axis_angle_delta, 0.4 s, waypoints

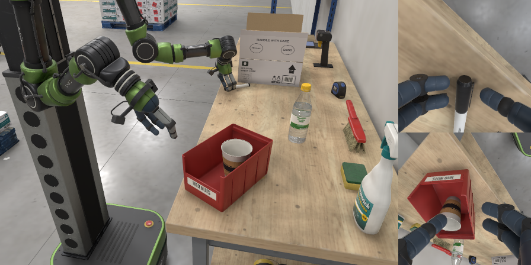R 428 -296 219, 35 29 -89, -82 55 -14, 44, tips 0 -31 145, 12 30 147, -12 30 146. L 491 460 8, 18 7 -98, -58 82 -5, 33, tips 0 26 130, 12 -25 131, -12 -25 131. Camera 663 -957 642, -18 83 -53, 98 21 -1

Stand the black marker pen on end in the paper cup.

right position: 0.0 0.0 0.0; gripper: 4.4; thumb: 0.0 0.0 0.0; index: 0.0 0.0 0.0; middle: 0.0 0.0 0.0
left position: -0.1 -0.1 -0.6; gripper: 3.2; thumb: 0.0 -0.3 0.0; index: 0.0 0.3 0.0; middle: 0.0 0.2 0.0
